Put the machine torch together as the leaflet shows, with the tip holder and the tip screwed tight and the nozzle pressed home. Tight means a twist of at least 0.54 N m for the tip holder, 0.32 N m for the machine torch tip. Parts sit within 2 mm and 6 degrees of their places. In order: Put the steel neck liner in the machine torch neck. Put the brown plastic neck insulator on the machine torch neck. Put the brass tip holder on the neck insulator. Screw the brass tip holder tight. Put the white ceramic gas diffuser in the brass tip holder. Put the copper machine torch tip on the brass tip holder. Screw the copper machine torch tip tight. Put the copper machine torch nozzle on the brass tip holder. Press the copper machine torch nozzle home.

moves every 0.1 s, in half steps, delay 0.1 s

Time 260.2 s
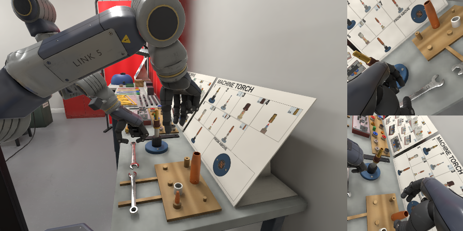C518 R500537343499600500543501590047t515516625i524578626m506578626r490540566l478539559e426522306 L464571376499600501402499478012t517473606i517434608m506457574r490460566l478461560e386531429

hold
R496498502 L496498502
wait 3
R498498502
L498500502
L498504502
L498508502
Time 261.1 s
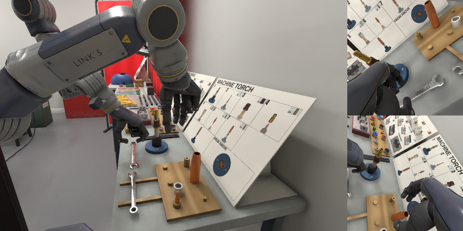C518 R500537344499600500543501590047t515516625i524578626m506578626r490540566l478539559e427522306 L464570377499600501402499478014t517473606i517433608m506457574r490460566l478461560e386531429

L498510502
L498510502
L498510502
L498510502
L498510502
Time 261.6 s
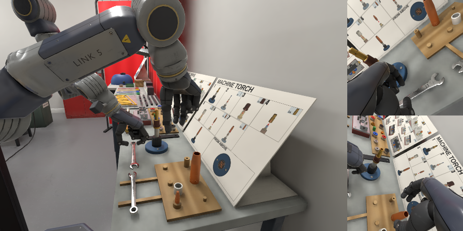C518 R500537344499600500543501590047t515516625i524578626m506578626r490540566l478539559e427522306 L464573377499600501403499478014t517473606i517433608m506457574r490460566l478461560e385532430

L496510502
L496510500
L496510500
L498510500
L498510502
